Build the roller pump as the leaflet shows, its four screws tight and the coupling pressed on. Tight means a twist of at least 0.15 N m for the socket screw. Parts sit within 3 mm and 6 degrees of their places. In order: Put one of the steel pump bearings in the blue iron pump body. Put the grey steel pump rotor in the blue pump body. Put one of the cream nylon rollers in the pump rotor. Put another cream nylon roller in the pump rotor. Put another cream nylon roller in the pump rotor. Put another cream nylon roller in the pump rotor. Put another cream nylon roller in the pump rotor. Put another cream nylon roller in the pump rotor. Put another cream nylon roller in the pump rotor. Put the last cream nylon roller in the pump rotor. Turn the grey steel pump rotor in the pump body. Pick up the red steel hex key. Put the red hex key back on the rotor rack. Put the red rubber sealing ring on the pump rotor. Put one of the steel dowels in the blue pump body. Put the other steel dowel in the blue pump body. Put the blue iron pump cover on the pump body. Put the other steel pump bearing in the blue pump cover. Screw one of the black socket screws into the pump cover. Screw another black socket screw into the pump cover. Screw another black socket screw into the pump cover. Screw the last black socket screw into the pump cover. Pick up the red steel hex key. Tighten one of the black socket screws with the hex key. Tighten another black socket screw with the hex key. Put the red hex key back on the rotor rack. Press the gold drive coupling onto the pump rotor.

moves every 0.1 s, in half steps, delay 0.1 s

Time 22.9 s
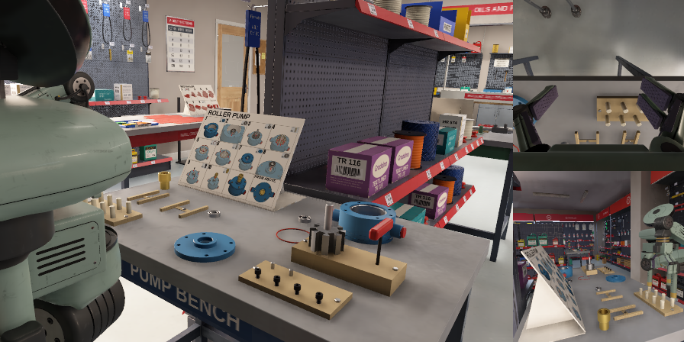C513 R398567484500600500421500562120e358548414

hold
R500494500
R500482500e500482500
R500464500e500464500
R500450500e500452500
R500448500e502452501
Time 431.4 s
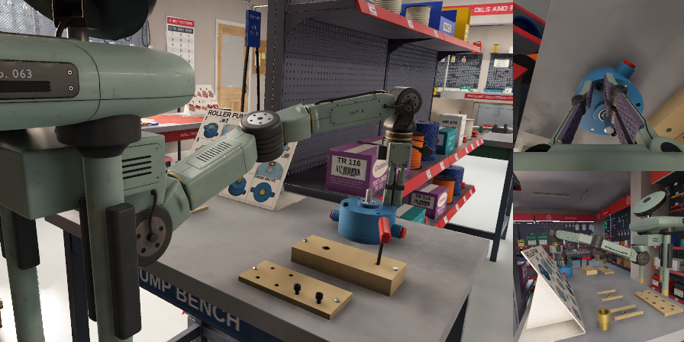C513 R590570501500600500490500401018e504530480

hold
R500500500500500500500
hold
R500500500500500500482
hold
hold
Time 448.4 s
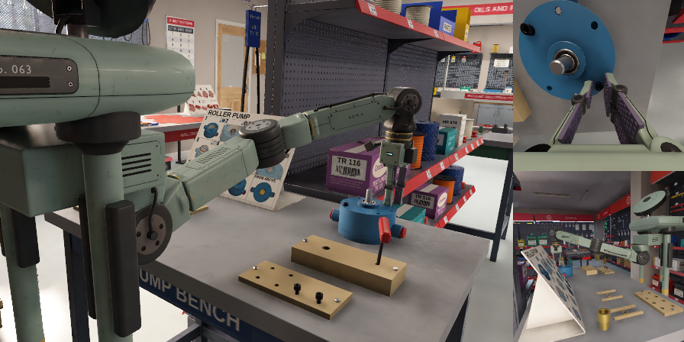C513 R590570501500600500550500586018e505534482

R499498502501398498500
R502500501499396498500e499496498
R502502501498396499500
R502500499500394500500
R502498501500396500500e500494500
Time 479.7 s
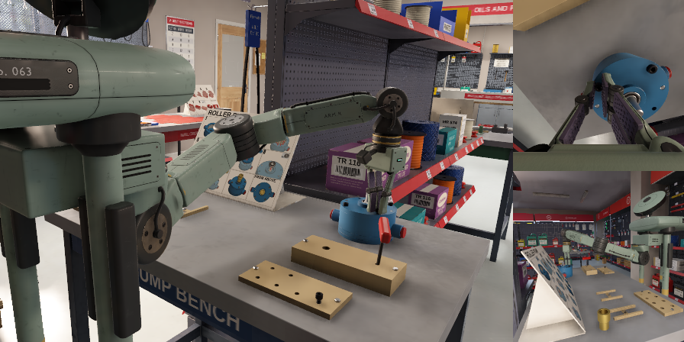C513 R577570485501600500463500593010e490534492

R501502498500606500500
R501502498500604500500e504510501
R501502498500604500500
R501502498500604500500e502504501
R501502498500606500500e496488499
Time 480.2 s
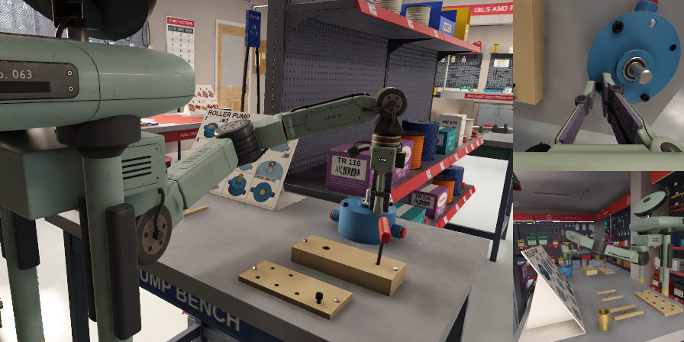C513 R577570485500600500555500583010e491537493

R501504498500604500500
R501504498500606500500e502502501
R501504498500606500500
R501504498500606500500
R502502499500606500500e501496498
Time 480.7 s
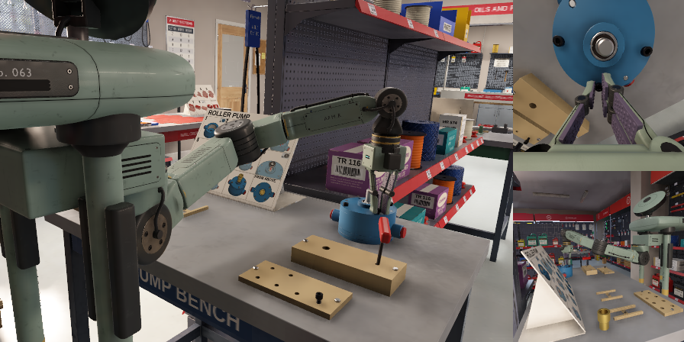C513 R577570484500600500600500502010e491537493

R502502499500602500500e495482496
R501504498500604500500
R501504498500604500500e501506502
R501504498500602500500
R501504498500592500500
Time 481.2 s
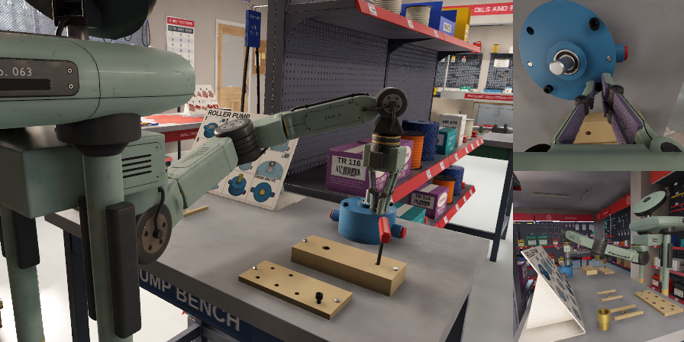C513 R577570484500600500560500420010e491536493

R501504498500580500500e504508501
R501504498500564500500
R501504498500542500500
R500504500500524500500
hold
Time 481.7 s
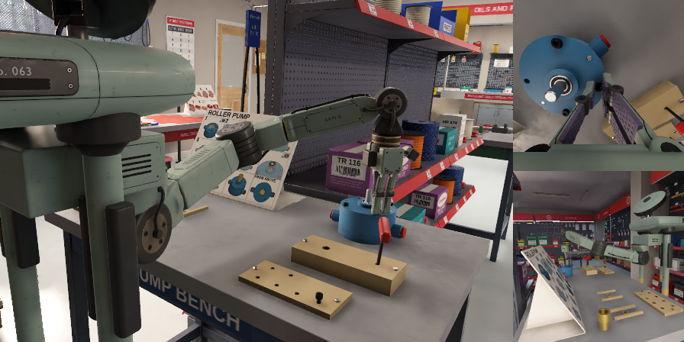C513 R577570484500600500515500401010e491538493

hold
R501504498500498500509
R501502498
R500502500500500500515
R500502500500500500504
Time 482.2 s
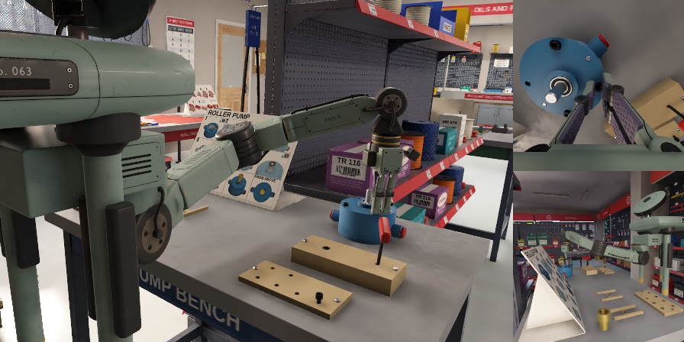C513 R577570484500600500514500401016e491538493

R500500500
R501498498500498500496
R500500500
R500500500
hold
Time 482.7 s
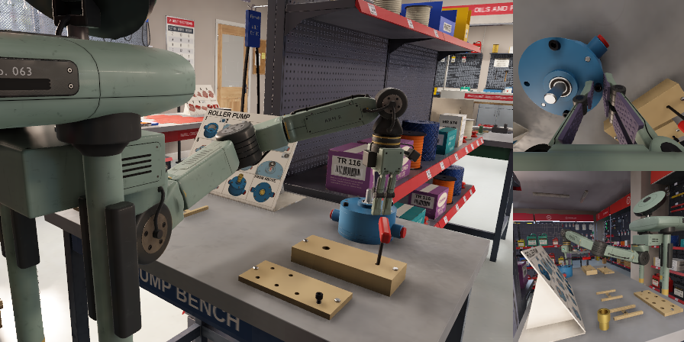C513 R577571484500600500514500401015e491538493

hold
hold
hold
hold
R500500500500486500500
R500500500500468500500
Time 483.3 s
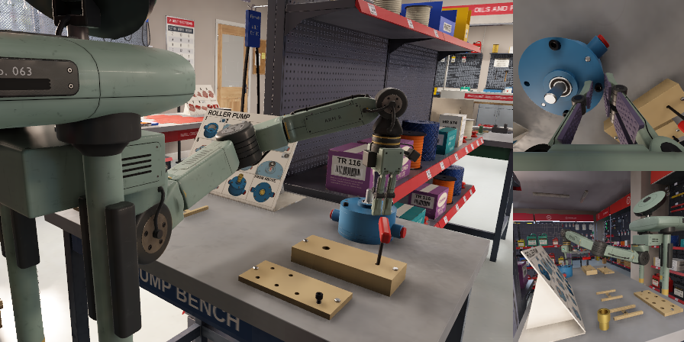C513 R577570484500600500515500401018e491538493

R500500500500448500500e499490498
R500500500500430500500
R498500499500412500500e496488499
R500500500500402500500
R500500500500398500500e496488499
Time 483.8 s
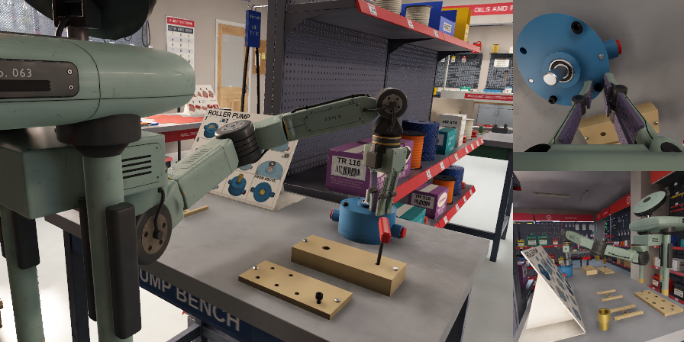C513 R577571484500600500570500428018e491536493

R500500500498398499500
R498500499500396500500e494486498
R498502499500398500500
R501500498500396500500e495486496
R501498498500396500500
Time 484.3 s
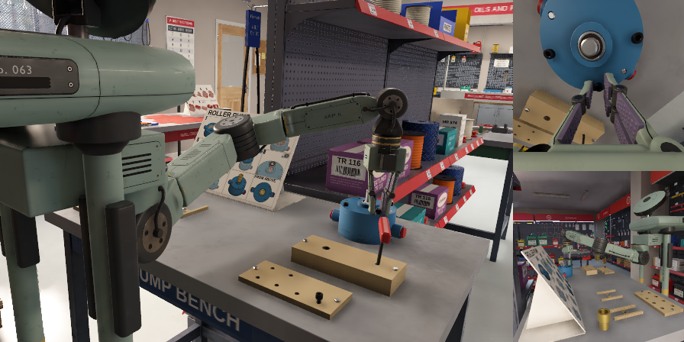C513 R577571484500600500599500515018e490533492

R500498500500398500500e495484494
R500500500498396499500
R500500500500396500500e495484494
R501500498500396500500
R500500500501396498500e495480494
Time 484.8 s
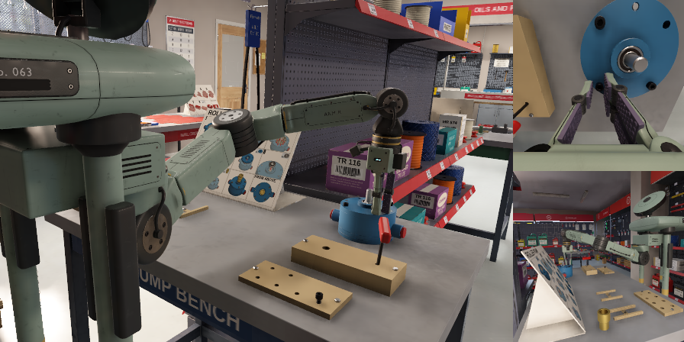C513 R577571484500600500544500590018e489529491

R502500501501398498500
R499500502500396500500e496480493
R501498498498398499500
R500498500498394499500e500500500
R501500502500396500500
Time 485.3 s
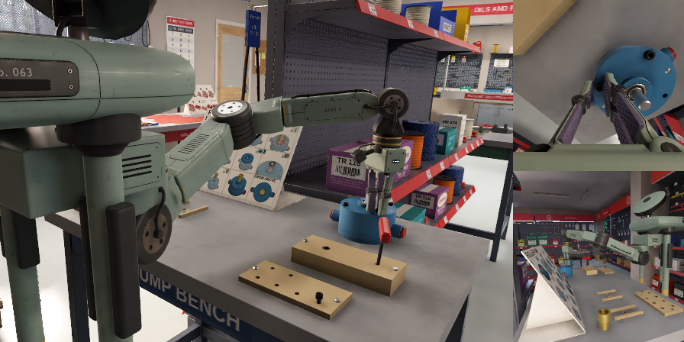C513 R577570484500600500453500588018e488525490

R501502502500398500500
R500500500500398500500
R500498500500396500500e499504502
R499498502500396500500
R499500502500396500500
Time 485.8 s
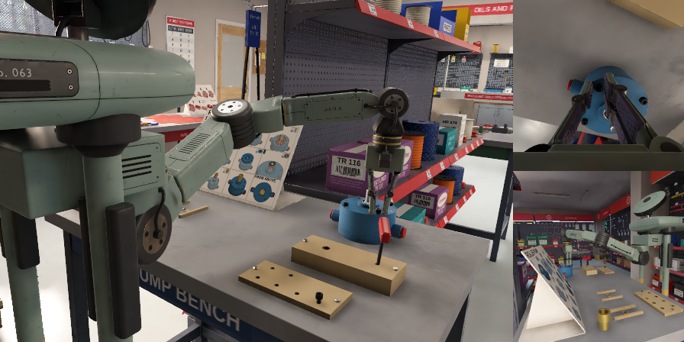C513 R577570485500600500401500513018e488525490

R500500500500396500500e498502501
R500500500501398498500
R500500500500400500500
R499500502500408500500e496484493
R500500500500418500500
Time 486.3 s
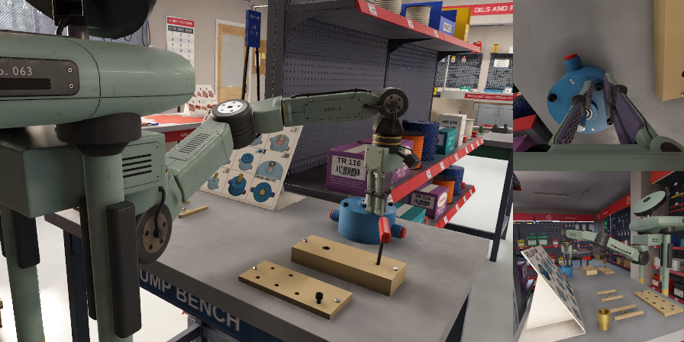C513 R577570484500600500431500428018e488524489

R500500500500438500500
R500500500500458500500
R499498502501478498500
hold
R500500500
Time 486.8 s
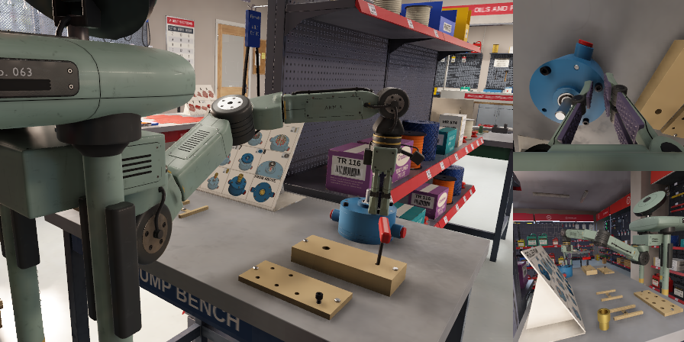C513 R576570485500600501467501406018e487522488

hold
hold
hold
R500500500500500500482
hold
hold
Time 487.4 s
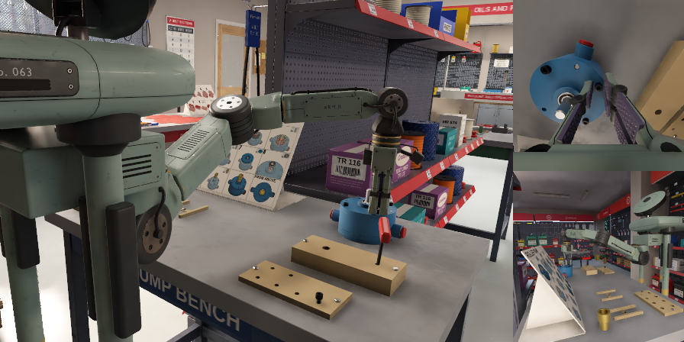C513 R577570484500600501467501406013e487522489

hold
hold
hold
hold
hold
